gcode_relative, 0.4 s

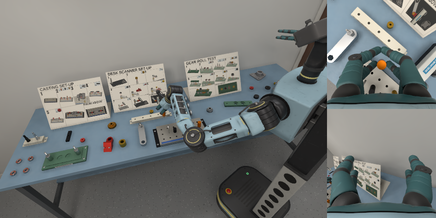R 394 -453 1269, 97 22 -7, 19 -94 -28, 112, tips 19 -66 131, 19 66 131, -19 66 131, -19 -66 131. L 597 376 977, 49 14 -86, 29 -96 1, 0, tips 19 6 131, 19 -8 131, -19 -17 131, -19 18 131. Base. Camera -128 801 1740, 63 -38 -67, -58 -81 -9

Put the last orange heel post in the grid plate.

T1 G91 G1 X0.0 Y0.3 Z0.1
T2 G91 G1 X-52.2 Y48.5 Z-2.0 A0.0 B-0.1 C15.7 S0.0
